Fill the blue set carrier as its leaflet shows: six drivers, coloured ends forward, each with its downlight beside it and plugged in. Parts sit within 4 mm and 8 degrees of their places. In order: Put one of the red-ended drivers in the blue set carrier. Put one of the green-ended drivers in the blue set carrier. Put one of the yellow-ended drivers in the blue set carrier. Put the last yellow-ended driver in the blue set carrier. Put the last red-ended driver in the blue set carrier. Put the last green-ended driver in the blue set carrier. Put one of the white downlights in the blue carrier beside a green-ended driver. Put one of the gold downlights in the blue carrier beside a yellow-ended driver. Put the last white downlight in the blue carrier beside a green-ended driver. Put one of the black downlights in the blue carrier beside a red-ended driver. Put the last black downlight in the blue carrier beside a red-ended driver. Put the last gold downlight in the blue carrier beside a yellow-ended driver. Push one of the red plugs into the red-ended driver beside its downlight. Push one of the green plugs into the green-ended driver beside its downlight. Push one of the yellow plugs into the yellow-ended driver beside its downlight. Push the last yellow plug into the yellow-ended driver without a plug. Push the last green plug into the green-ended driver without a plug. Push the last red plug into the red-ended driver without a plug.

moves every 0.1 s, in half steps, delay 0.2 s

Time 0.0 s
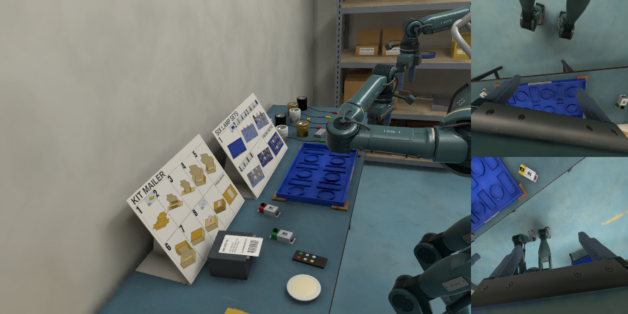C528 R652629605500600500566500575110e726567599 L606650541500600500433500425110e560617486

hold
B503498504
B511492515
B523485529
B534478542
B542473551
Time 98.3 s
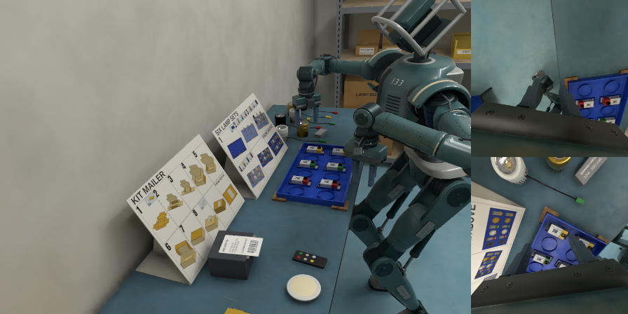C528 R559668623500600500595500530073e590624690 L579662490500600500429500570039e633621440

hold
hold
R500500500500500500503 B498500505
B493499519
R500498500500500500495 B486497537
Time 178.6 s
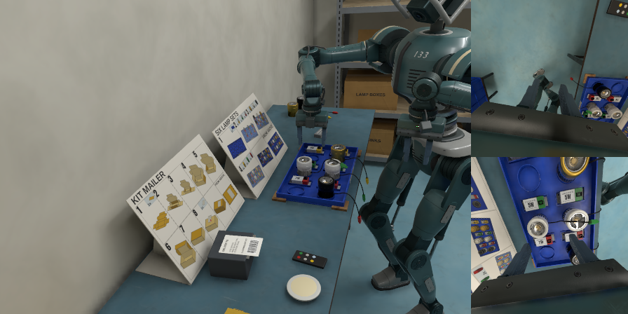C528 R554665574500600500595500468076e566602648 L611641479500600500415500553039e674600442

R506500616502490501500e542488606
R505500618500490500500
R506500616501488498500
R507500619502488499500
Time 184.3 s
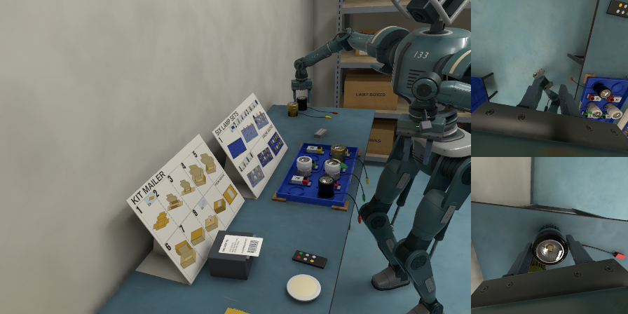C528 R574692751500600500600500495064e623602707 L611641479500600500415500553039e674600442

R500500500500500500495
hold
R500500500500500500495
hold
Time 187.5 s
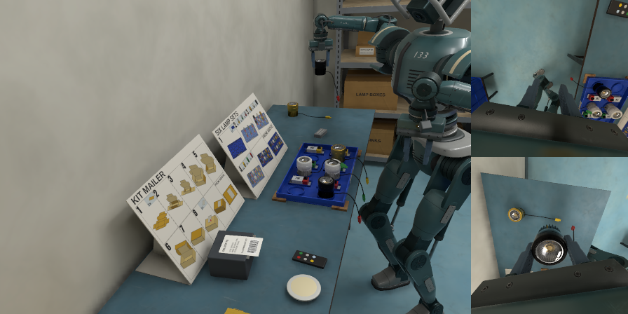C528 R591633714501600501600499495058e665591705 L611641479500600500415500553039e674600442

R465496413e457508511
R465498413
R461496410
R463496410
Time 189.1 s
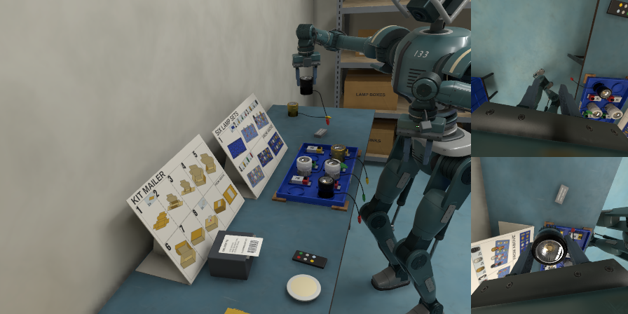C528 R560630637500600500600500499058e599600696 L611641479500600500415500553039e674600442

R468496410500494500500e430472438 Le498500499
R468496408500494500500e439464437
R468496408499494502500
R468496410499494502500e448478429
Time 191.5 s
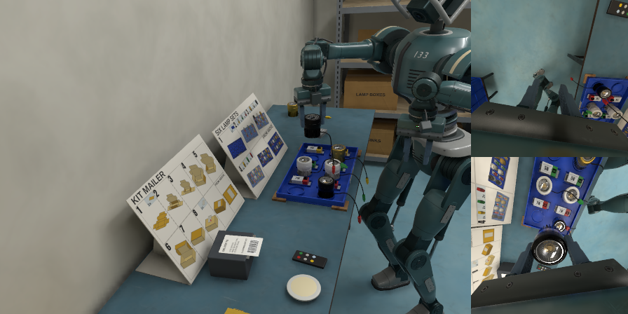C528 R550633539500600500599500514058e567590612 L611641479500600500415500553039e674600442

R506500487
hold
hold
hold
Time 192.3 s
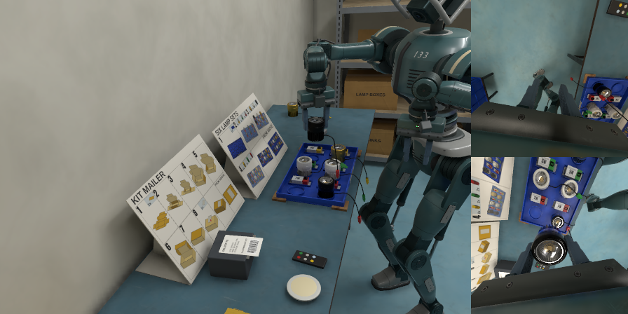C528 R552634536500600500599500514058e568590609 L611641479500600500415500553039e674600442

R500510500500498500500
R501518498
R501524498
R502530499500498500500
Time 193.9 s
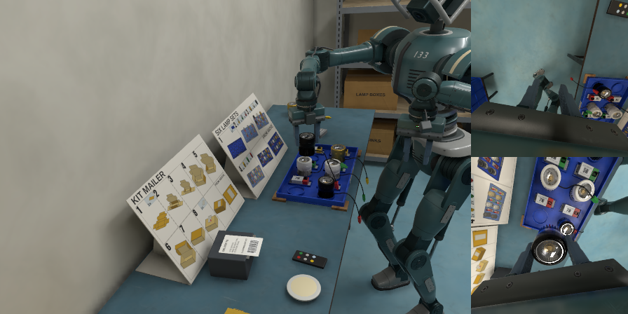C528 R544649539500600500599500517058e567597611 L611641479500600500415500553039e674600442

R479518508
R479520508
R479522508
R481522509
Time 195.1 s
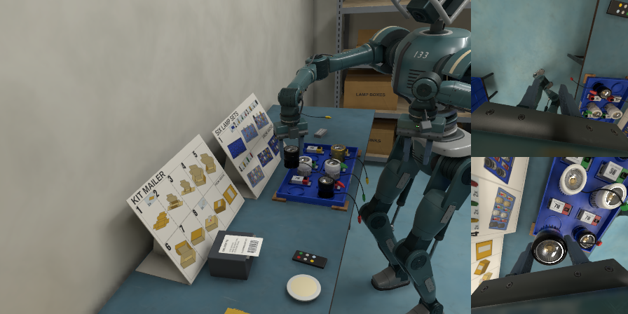C528 R531663544500600500599500517058e567604611 L611641479500600500415500553039e674600442

R490530505
R493530504
R496530501
R498528501
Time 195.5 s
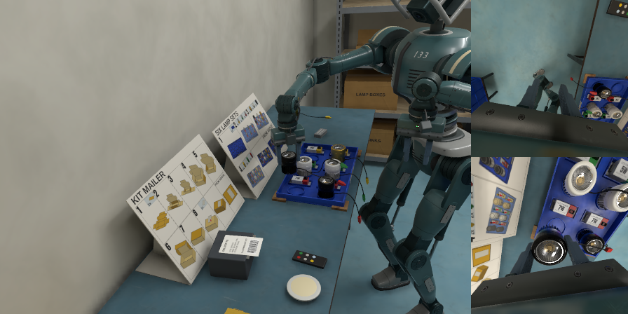C528 R529671545500600500599500517058e567608610 L611641479500600500415500553039e674600442

R498526501
R500524500
R504522499
R505520497
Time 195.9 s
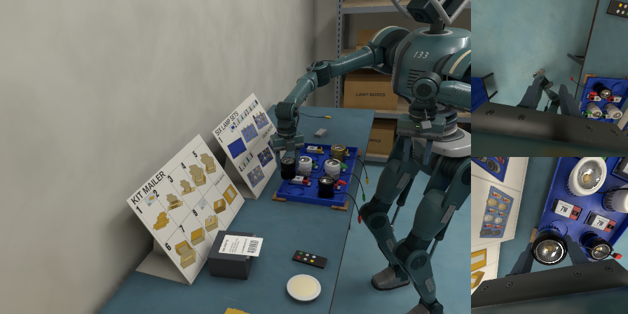C528 R528676546500600500599500517058e568611609 L611641479500600500415500553039e674600442

R505518497
R505516497
R507516496
R509516496
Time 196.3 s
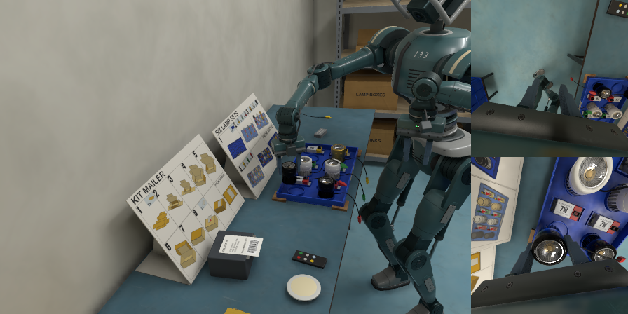C528 R530681545500600500599500517058e569613608 L611641479500600500415500553039e674600442

R509516496
R510514495
R512514493
R514512494
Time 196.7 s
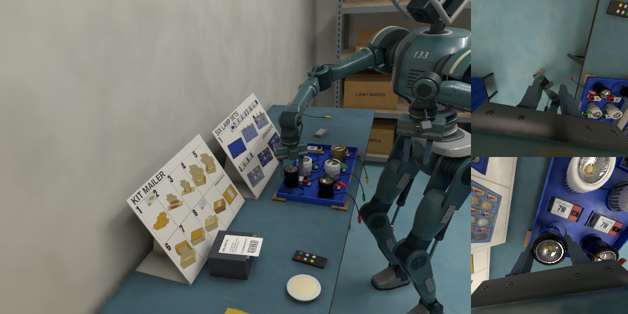C528 R532684544500600500599500517058e569615608 L611641479500600500415500553039e674600442

R514510496
R511506497
R507504498
R502502499
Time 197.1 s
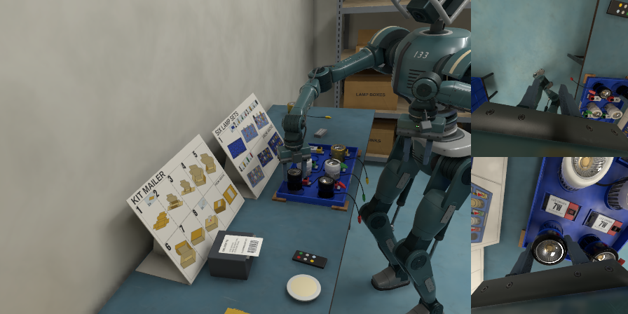C528 R534686543500600500599500517058e570616608 L611641479500600500415500553039e674600442

hold
hold
hold
hold
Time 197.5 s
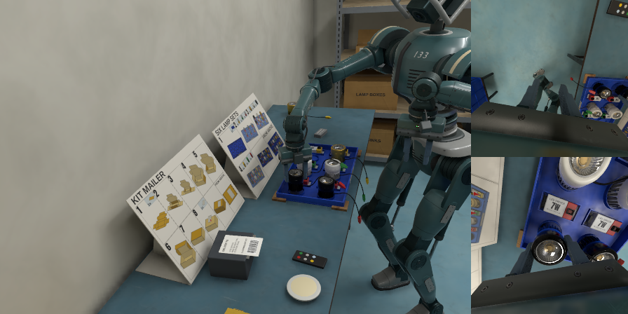C528 R535687543500600500599500517058e570616608 L611641479500600500415500553039e674600442

R502502501
R502506501
R502510501
R502512501
R500512500
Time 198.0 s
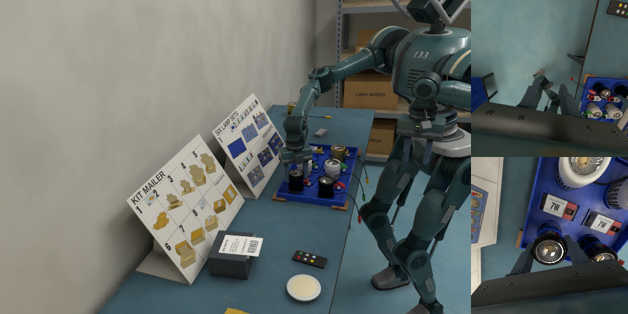C528 R535688543500600500599500517058e570617608 L611641479500600500415500553039e674600442

R500512500
R500508500
R500506500
hold
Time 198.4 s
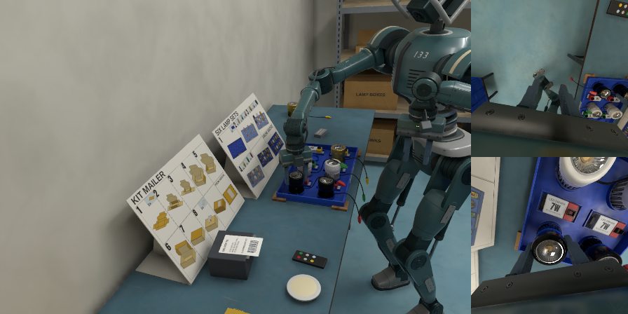C528 R535690543500600500599500517058e570618607 L611641479500600500415500553039e674600442

hold
hold
hold
hold
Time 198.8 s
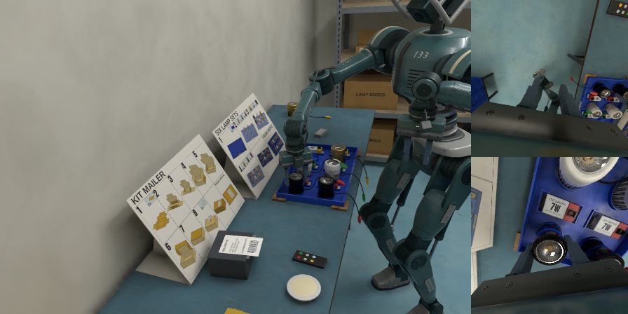C528 R535691543500600500599500517058e570618607 L611641479500600500415500553039e674600442

R500500500500500500514
R500500500500500500510
hold
hold
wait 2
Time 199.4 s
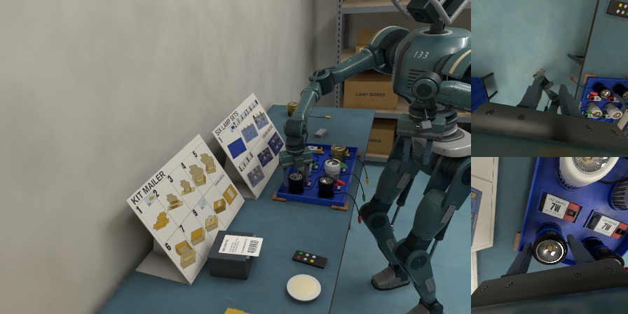C528 R535691543500600500599500517068e570618607 L611641479500600500415500553039e674600442

R500488500
R500472500500500500506
R499448502
R498434506500500500504
R498430520
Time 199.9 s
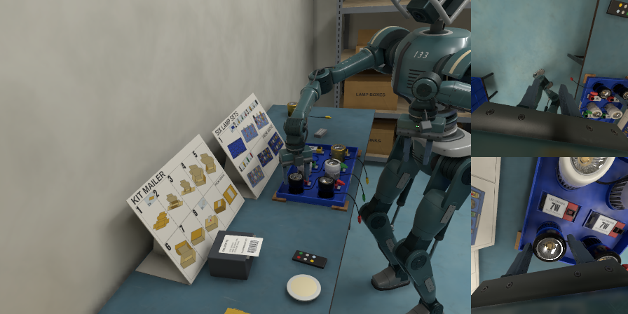C528 R535687543500600500599500517074e569616609 L611641479500600500415500553039e674600442

R499436539
R498444564
R501454584
R506468595501502498500
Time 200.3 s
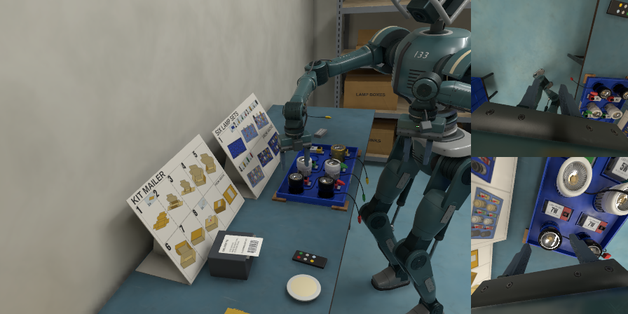C528 R535672549500600500599500517076e565608620 L611641479500600500415500553039e674600442

R510484601
R515494606501504498500
R519500607
R519502607502504501500
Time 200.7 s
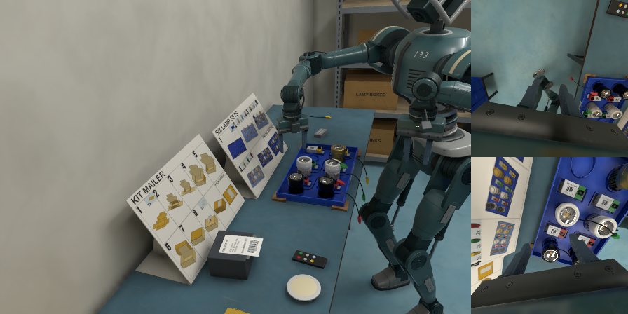C528 R536667569500600500599500516076e565606642 L611641479500600500415500553039e674600442

R519502607502504501500e529490600
R520502606501504498500
R520502606501504498500
R520500606501504498500
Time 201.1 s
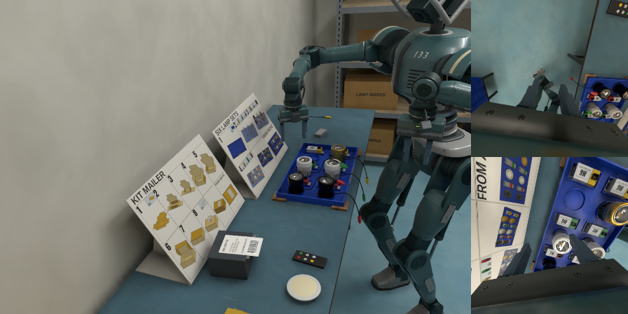C528 R540667592499600500599501513076e571604663 L611641479500600500415500553039e674600442

R520500606501504498500
R520502606501504498500
R519502607500504500500
R519500607500504500500
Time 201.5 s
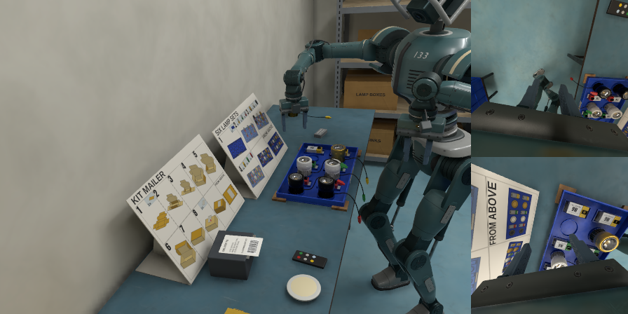C528 R544667611500600500599500510076e579604678 L611641479500600500415500553039e674600442

R519500607e575486565
R519500607502504499500
R519500607502504499500
R519502607500504500500
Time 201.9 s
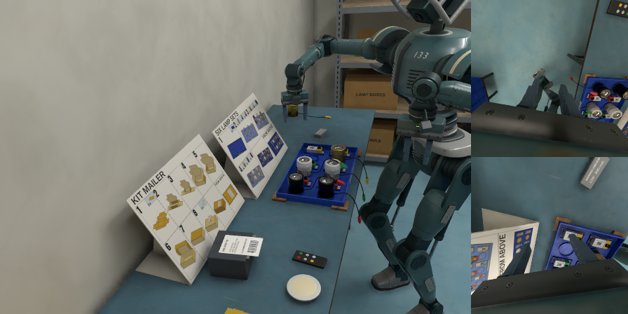C528 R548667637500600500600500507076e598601696 L611640479500600500415500553039e675599442

R517502607500504500500
R513504606
R511504605
R511506607
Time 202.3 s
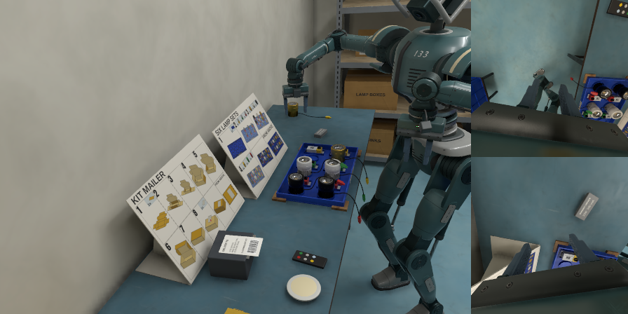C528 R552667660500600500600500504076e614600704 L611641479500600500415500553039e675599442

R511508607
R511510607
R511510607500500500504e539500509
R511510607
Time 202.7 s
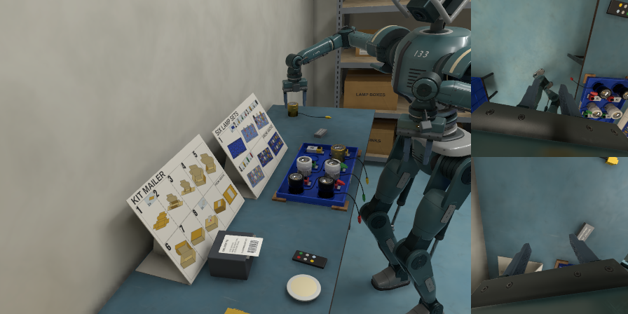C528 R554668679500600500600500504076e623598707 L611641479500600500415500553039e675599442

R511510607502500501497
R511510605
R511512605
R510514601
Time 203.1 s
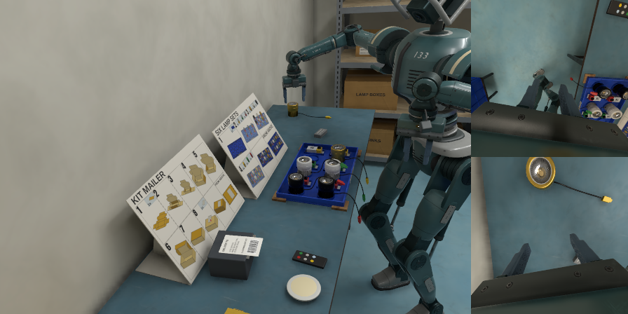C528 R557670702500600500600500505077e629598708 L611641479499600500415500553039e674600442

R506516593
R502526571
R500532550500500500504
R498530529
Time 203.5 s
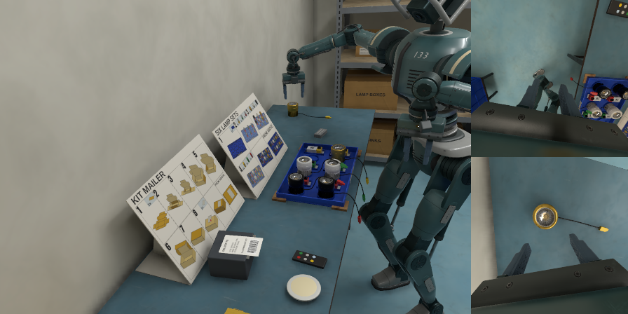C528 R559674725500600500600500504077e628598708 L611641479500600500415500553039e674600442

R497522516
R498512506502500501497
R499504502
hold
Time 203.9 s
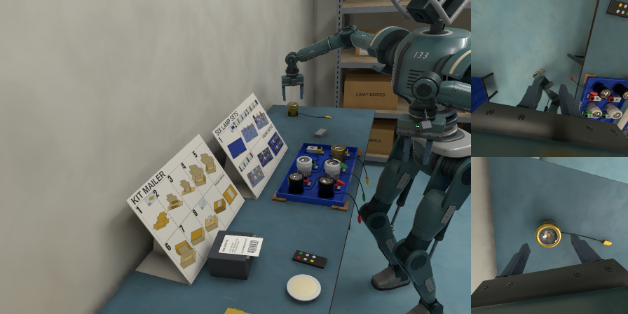C528 R558680731500600500600500505081e625599707 L611641479500600500415500553039e674600442

hold
hold
R500508500
R500516500
R500528500498500499503
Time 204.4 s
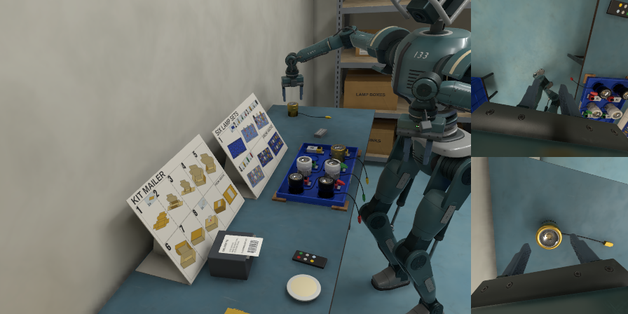C528 R558680731500600501600500504078e624599707 L611641479500600500415500553039e674600442

R498536499498500499497
R498542499
R500540500
R500530500
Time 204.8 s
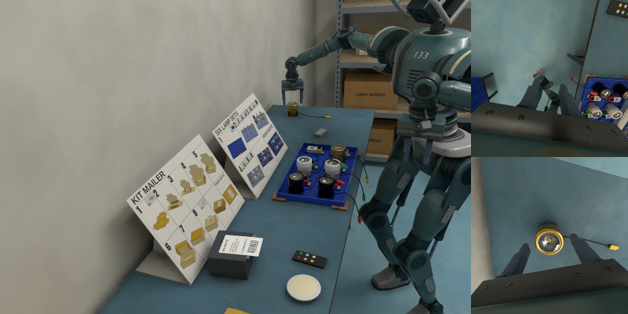C528 R558687731500600500600500504075e621601706 L611641479500600500415500553039e674600442

R500520500
R498510499
hold
R500500500500500500503
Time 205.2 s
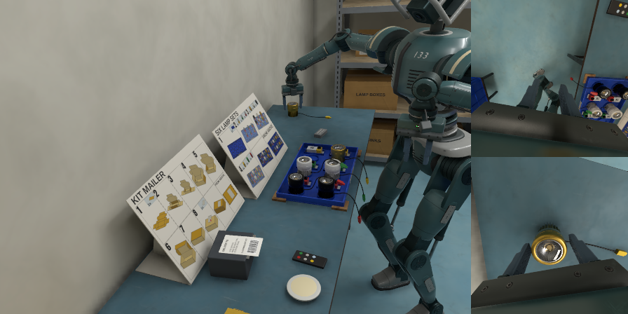C528 R558692731500600500600500504075e619602706 L611641479500600500415500553039e674600442

hold
R500500500500502500496
hold
R500500500
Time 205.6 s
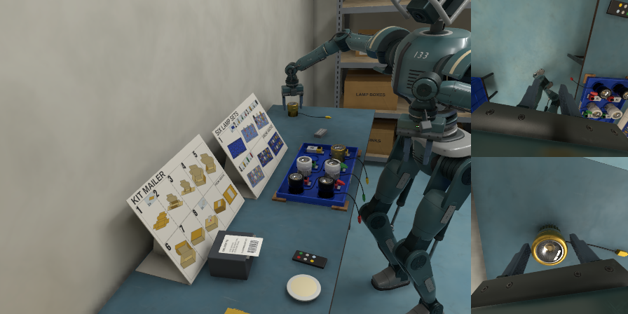C528 R558692731500600500600500504077e619602706 L611641479500600500415500553039e674600442

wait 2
R500500500500498500495
hold
R500500500500500500495
hold
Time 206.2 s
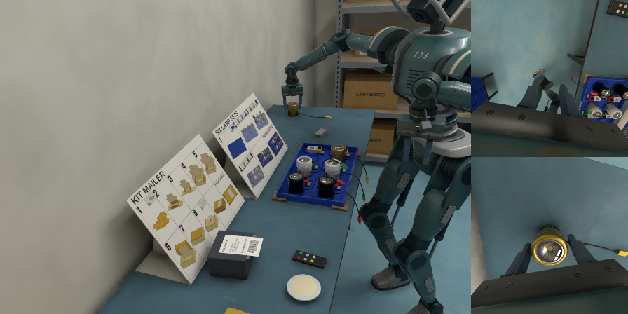C528 R558692731500600500600500504069e619602706 L611641479500600500415500553039e674600442

R500500500500500500495
hold
R500500500500500500495
hold
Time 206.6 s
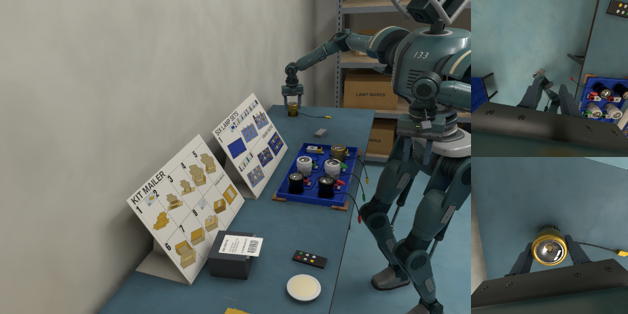C528 R558692731500600500600500504059e619602706 L611641479500600500415500553039e674600442

R500500500500500500495
hold
hold
R500500500500500500504
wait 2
R500494500
R502488499
R507480498
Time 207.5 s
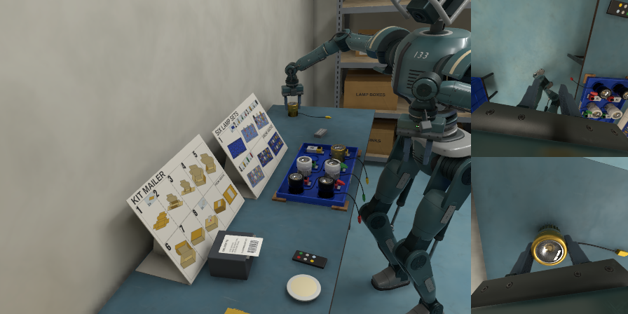C528 R558692731500600500600500504058e619602706 L611641479500600500415500553039e674600442

R509472496
R512458493
R517448490
R526438489
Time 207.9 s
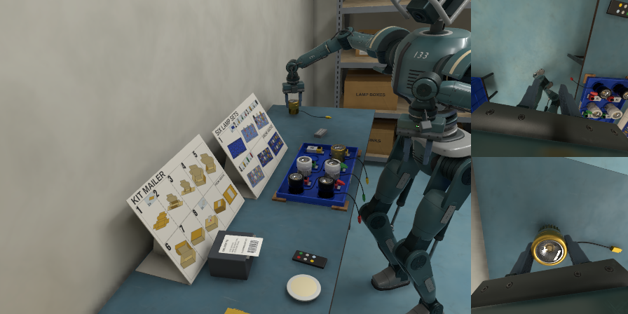C528 R560686730500600500600500504058e624600707 L611641479500600500415500553039e674600442

R531432486
R537426481
R540426478e563486504
R546426478
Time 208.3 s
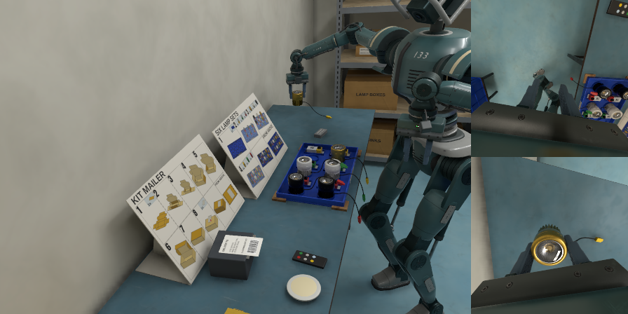C528 R566672727500600500600500504058e635595709 L611641479500600500415500553039e674600442

R548430478
R547428480
R543426479
R538428478
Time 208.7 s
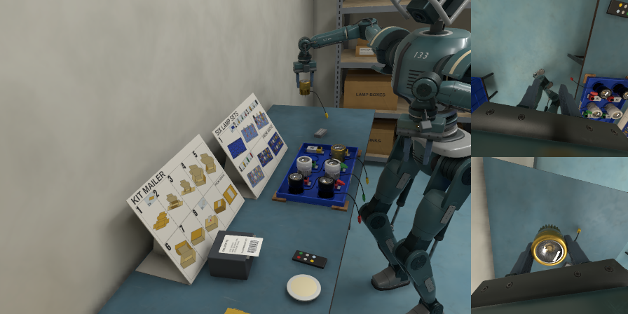C528 R575658723500600500600500504058e646592709 L611641479500600500415500553039e674600442

R532430474e535494493
R525438465
R514448458
R503458447
